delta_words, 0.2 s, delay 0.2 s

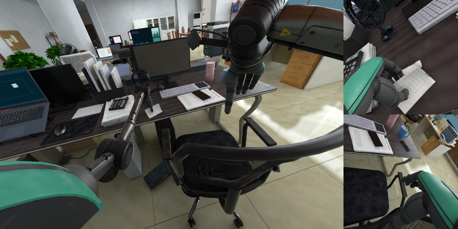R 158 197 312, 0 100 0, 51 0 86, 96, tips 15 -12 123, 21 106 124, 4 106 125, -13 107 122, -28 104 102. L -191 437 663, 5 100 3, 34 2 -94, 26, tips 16 -29 123, 21 -69 125, 4 -72 125, -13 -69 122, -28 -70 110. Camera 1221, -7 60 80, 99 12 0

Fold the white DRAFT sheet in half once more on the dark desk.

L up 8 close 10t500493499i500504499m500504499r500503500l500502500
